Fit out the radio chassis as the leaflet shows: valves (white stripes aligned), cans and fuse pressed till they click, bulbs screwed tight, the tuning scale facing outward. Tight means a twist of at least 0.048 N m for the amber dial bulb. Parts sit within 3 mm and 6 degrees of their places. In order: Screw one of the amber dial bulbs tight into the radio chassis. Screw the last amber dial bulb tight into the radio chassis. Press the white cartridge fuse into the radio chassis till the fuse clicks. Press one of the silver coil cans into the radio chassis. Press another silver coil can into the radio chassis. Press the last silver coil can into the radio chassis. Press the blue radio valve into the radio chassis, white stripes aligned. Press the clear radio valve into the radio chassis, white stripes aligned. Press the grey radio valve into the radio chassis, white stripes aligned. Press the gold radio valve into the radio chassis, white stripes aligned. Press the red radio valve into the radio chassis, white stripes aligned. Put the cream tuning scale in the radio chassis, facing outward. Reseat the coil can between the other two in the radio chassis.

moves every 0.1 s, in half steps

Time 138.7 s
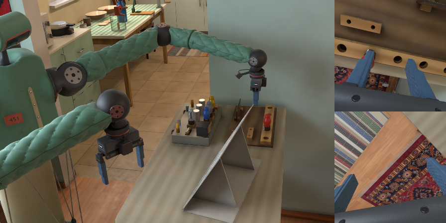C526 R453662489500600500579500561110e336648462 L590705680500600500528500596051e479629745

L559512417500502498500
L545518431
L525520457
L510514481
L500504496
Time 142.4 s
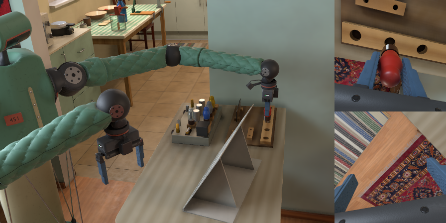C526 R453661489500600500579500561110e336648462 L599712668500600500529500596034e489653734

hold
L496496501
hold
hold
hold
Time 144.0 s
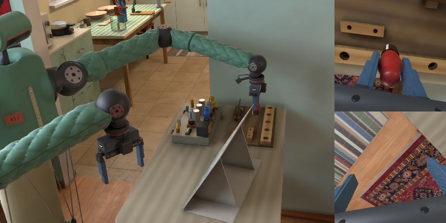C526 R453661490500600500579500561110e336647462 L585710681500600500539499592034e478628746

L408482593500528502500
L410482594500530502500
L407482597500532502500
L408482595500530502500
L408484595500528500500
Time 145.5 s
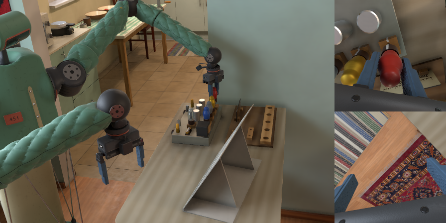C526 R453662490500600500579500561110e336647462 L542712726500600500575500566034e439595767

hold
L500498498
L500498498
hold
hold
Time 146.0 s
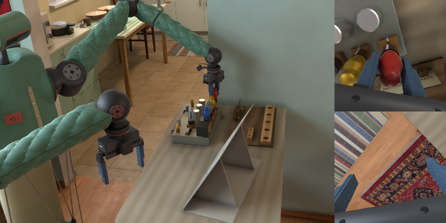C526 R453662490500600500579500561110e336647462 L543712725500600500575500566034e439595767

L498500502
L498506502
L498512500
L498514500
L496514500
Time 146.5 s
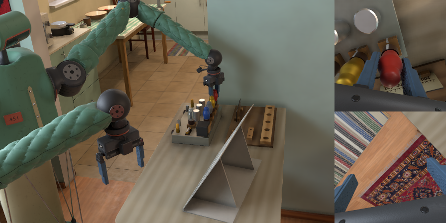C526 R453662490500600500579500561110e336647462 L543715725500600500575500566034e440596767

L496514500
L498512500
L498510502
L498508500
L498508500
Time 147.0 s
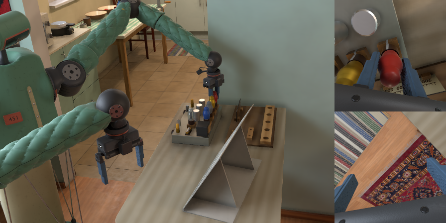C526 R453661489500600500579500561110e337647462 L543717725500600500575500566034e442597767

hold
hold
L498502500
L498496500
L498494500
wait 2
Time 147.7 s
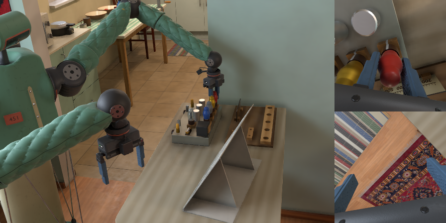C526 R453662490500600500579500561110e337647462 L543717725500600500575500566034e441597767

L498494500500500500514
L498494500500500500513
hold
hold
L498488502
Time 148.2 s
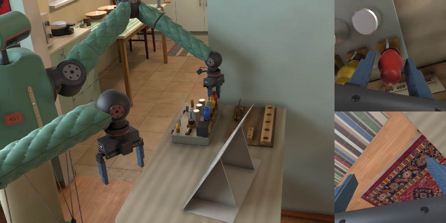C526 R453662489500600500579500561110e336647462 L543717725500600500575500566047e441597766

L498474502
L498448500500502500500
L498420498500506500500
L506410497500516500503
L519416496500528500500
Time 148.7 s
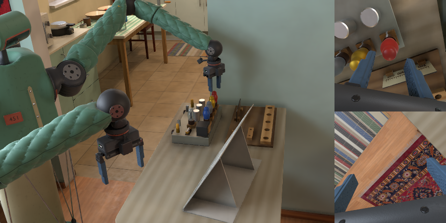C526 R453661489500600500579500561110e336647462 L544701725500600500580500560049e436593767

L535450490500542500490
L554486486500552500500
L573520483500564500486
L587548478500580500500
L588562477498586500500
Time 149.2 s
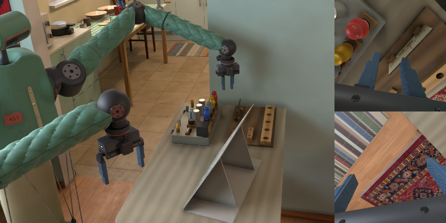C526 R453662490500600500579500561110e337647462 L562704721499600500600501506032e448605766

L577568479500576498500
L558560485500556498500
L529544492500530498500
L511526495500512498500
hold
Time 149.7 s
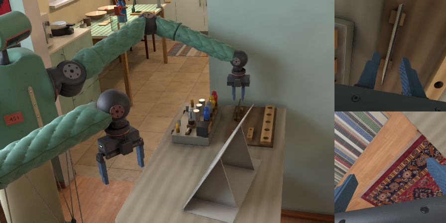C526 R453662489500600500579500561110e336647462 L573716718500600500596500472032e460618761

L498498500
hold
hold
L500510502
L500524502
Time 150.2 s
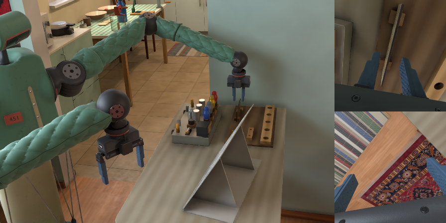C526 R453662489500600500579500561110e336647462 L574718718500600500596500472032e461618761

L498540500
L498548500
L496544500
L498530500
L496512501
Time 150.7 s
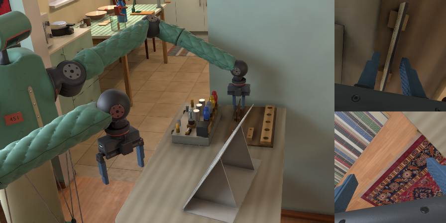C526 R453662490500600500579500561110e336647462 L574729718500600500596500472032e464621759

L496500501500500498468
L498496502
L498498500
L498498500
hold
hold
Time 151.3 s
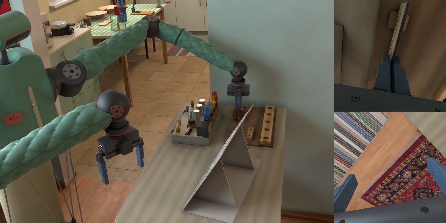C526 R453662489500600500579500561110e336647462 L574729718500600500596500472003e464621759

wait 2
L498496500
L498486500
L498470500
L498444502500500500500
L498428502
L496434500
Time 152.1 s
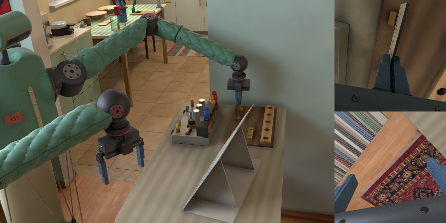C526 R453662490500600500579500561110e336647462 L574720718500600500596500472003e462619760

L496456500
L498478500
L500490500
L498496500
hold
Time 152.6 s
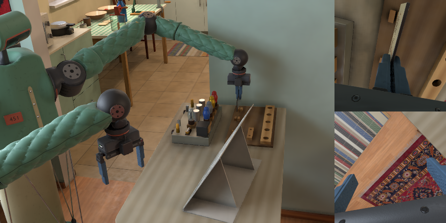C526 R453662490500600500579500561110e336647462 L574715718500600500596500472003e461617761

hold
hold
L496494501
hold
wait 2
L486486498
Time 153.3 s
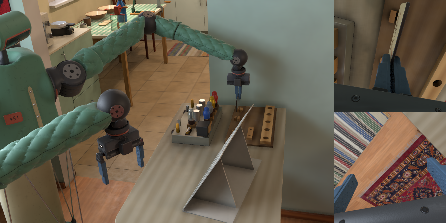C526 R453662490500600500579500561110e336647462 L573714718500600500596500472003e460617761

L470472494
L449450490
L429430487
L415418484
L408412481500502500500
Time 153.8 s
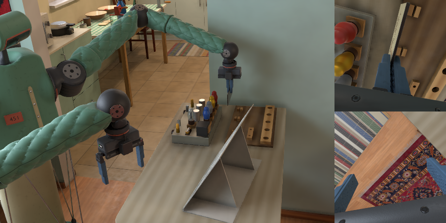C526 R453661490500600500579500561110e336647462 L560702715501600500596500472003e449607766

L402414478
L400422480
L392444479498502502500
L384470476
L378500475
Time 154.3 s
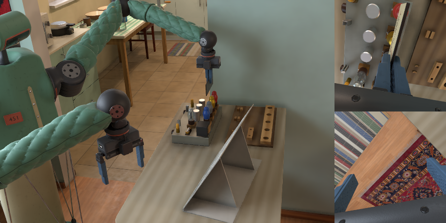C526 R453662490500600500579500561110e336647462 L533686709501600500595499470003e428594773

L378526475
L386546476
L392560477
L414572481500502502500
L437576486
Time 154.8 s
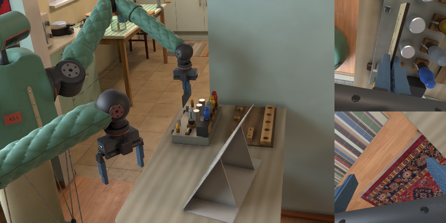C526 R453661489500600500579500561110e337647462 L505699703501600500595500470003e416590775

L465564494
L484542498
L494518499
L494504499
hold
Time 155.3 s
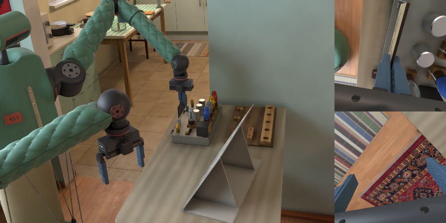C526 R453662490500600500579500561110e337647462 L501710702500600500595500469003e418591775

hold
hold
hold
L500498500
L500498500
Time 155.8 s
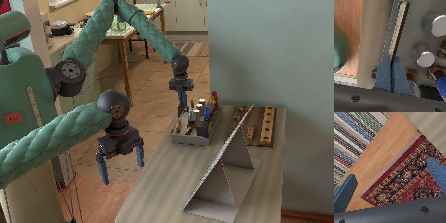C526 R453662490500600500579500561110e337647462 L501710702500600500595500469003e418591775

hold
hold
L498502502
L498508502
L498516502
L498522502e522518499
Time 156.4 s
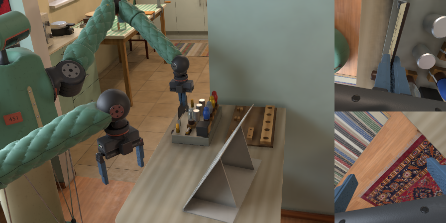C526 R453662490500600500579500561110e337647462 L501712702500600500595500469003e420592775

L498526502
L498526502
L498522500
L496520500
L496514501
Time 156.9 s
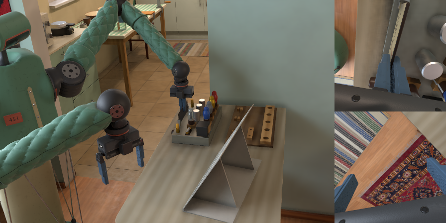C526 R453662490500600500579500561110e337648462 L501719702500600500595500469003e423594774

L498508502
hold
hold
hold
L498500500500500498515
hold
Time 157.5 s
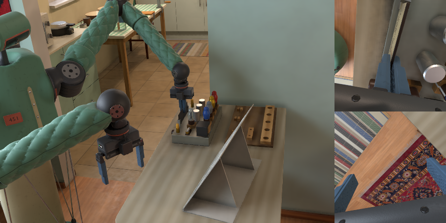C526 R453662490500600500579500561110e337648462 L501721702500600500595500469003e424595774

hold
L498498500500500500500
L498496502
hold
L496486501
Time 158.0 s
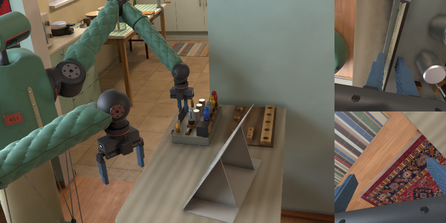C526 R453662489500600500579500561110e337648462 L501721702500600500595500469018e424595774

L496470500
L498442500
L498412500e469486506
L498392500e461484507
L498386500
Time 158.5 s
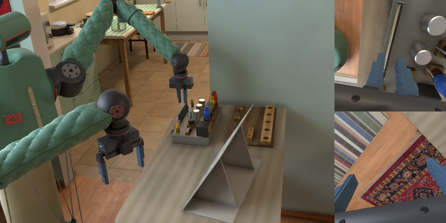C526 R453662490500600500579500561110e337648462 L501707702500600500595500470018e415590776

L498400502
L498426502
L498460500
hold
L498494500
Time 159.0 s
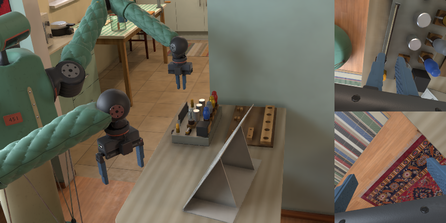C526 R453662489500600500579500561110e337648462 L501688702500600500595500469018e408587776

hold
hold
hold
hold
L496496501
hold
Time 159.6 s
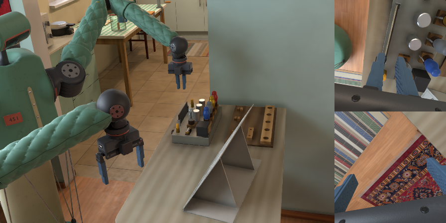C526 R453662490500600500579500561110e337648462 L501688702500600500595500469018e408587776

hold
hold
L498484500
L500470500
L507468505500504500500
L517480510500510500509
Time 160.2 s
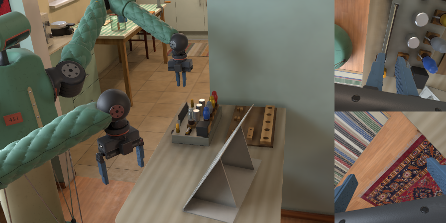C526 R453662489500600500579500561110e337648462 L502684702500600500595500469018e407586776

L534508516500522500500
L546540522500536500532
L557570527500556500500
L561586530500570500500
L557592527500570498500
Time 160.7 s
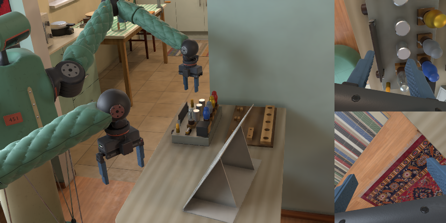C526 R453662490500600500579500561110e337648462 L515697708499600500575500434050e418597777

L544582521500556498500
L525560513500534498500
L511538505500516498500
L502516502
L498502502
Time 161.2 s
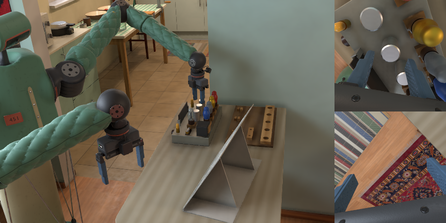C526 R453662489500600500579500561110e336648462 L522712712500600500553500415050e426604777

hold
hold
L500508500
L500520500
L498534500
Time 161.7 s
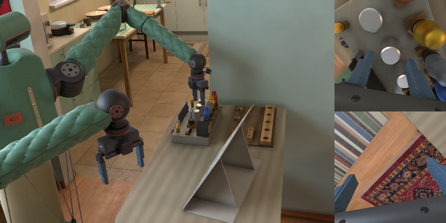C526 R453662489500600500579500561110e337648462 L522713712500600500553500415050e427604777

L498542500
L496536500
L498524500
L496510501
hold
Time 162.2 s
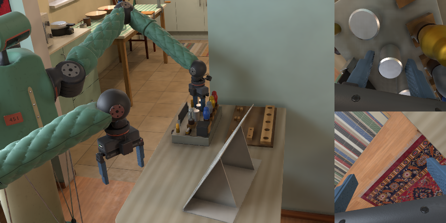C526 R453662490500600500579500561110e337648462 L522723712500600500554500416050e431606776

hold
L498496500500502500473
L498498500
L498498500500500500500
hold
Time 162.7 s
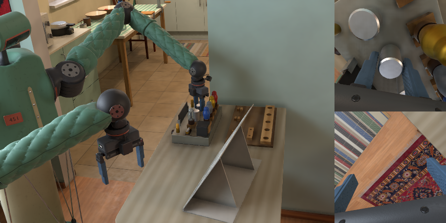C526 R453662489500600500579500561110e337648462 L522723712500600500553500415033e431606776

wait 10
L498494500
hold
hold
hold
hold
hold
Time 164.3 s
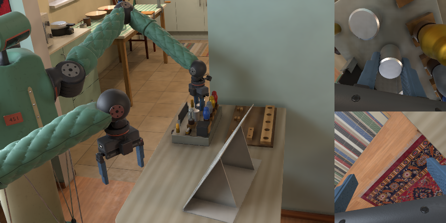C526 R453662490500600500579500561110e337648462 L522723712500600500553500415033e431606776

L498484502
L498470502e502504500
L496458500e498502502
L496452500e496500501
L498454500
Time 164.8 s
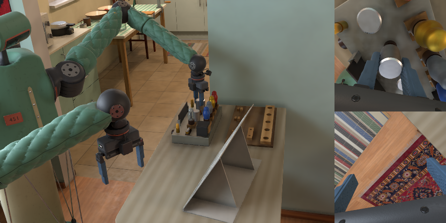C526 R453662490500600500579500561110e337648462 L522714712500600500553500415033e428605777

L498464500
L498480500
hold
L498496502
hold
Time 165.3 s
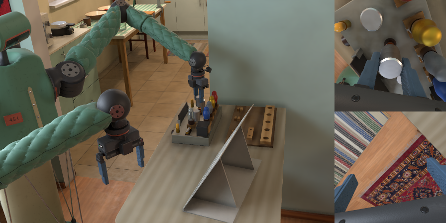C526 R453662490500600500579500561110e337648462 L522711712500600500553500415033e426604777

L498496500
L498502500
L498510500
L496520500
L496526500
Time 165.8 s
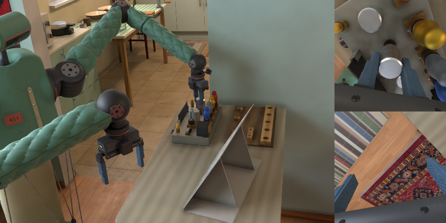C526 R453662489500600500579500561110e337648462 L522715711500600500553500415033e427604777

L498530502
L498530502
L498526502
L496522500
L496522500
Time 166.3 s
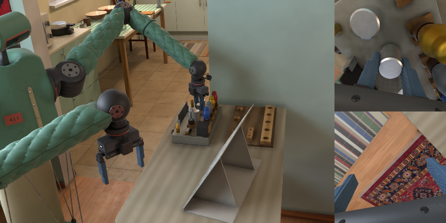C526 R453662490500600500579500561110e337648462 L522722711500600500553500415033e430606776

L498520500
L498510500
L498510500
hold
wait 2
L498502500
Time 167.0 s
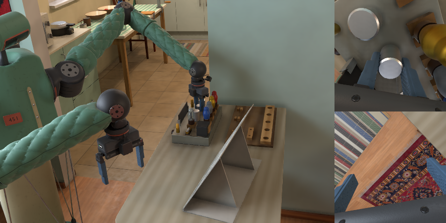C526 R453662490500600500579500561110e337648462 L522723711500600500553500415033e432607776

L498496500
L498494500
hold
hold
hold
hold
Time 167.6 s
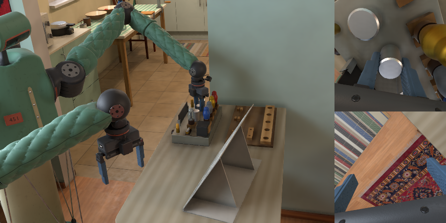C526 R453662490500600500579500561110e337648462 L522723711500600500553500415033e431606776

L498494500500500500514
L498494500500500500512
hold
hold
L498486502
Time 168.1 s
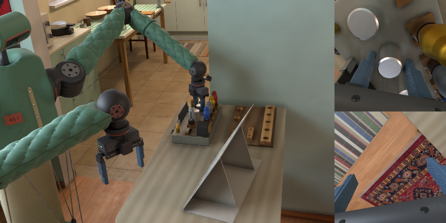C526 R453662489500600500579500561110e337648462 L522723711500600500553500415045e431606776

L498470502
L496442501e492498503
L496412500e481492506
L498390500e477482503
L498384500e480482502
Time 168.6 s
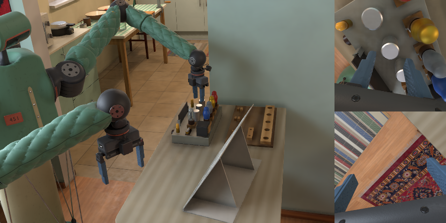C526 R453661490500600500579500561110e337648462 L522706711500600500553500415045e424602777

L498402500e486488500
L498428502e496492498
L498460502e504498497
L498480502e513502496
L498494500e517506496
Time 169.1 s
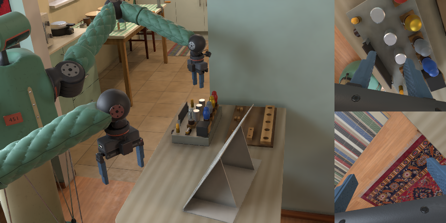C526 R453662490500600500579500561110e337648462 L522690712500600500553500415045e420600778

hold
hold
hold
hold
hold
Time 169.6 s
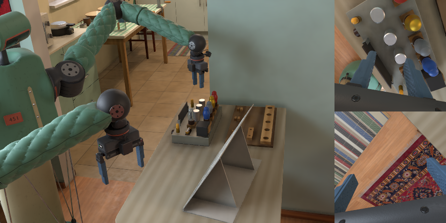C526 R453662490500600500579500561110e337648462 L522690711500600500553500415045e420600778

hold
hold
hold
